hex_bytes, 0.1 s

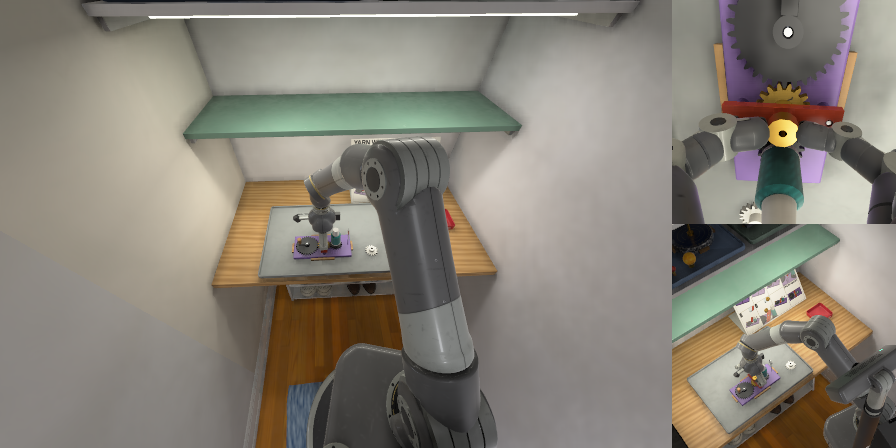R -49 725 547, 0 100 0, -6 0 100, 20, tips 0 -23 157, 30 110 169, 0 20 159, -30 109 169. Base. Camera 786, 0 75 66, 100 0 0

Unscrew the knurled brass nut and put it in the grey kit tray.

8008057FD7FC7FF579F878007E880880080080080081D8118007F0809800800800
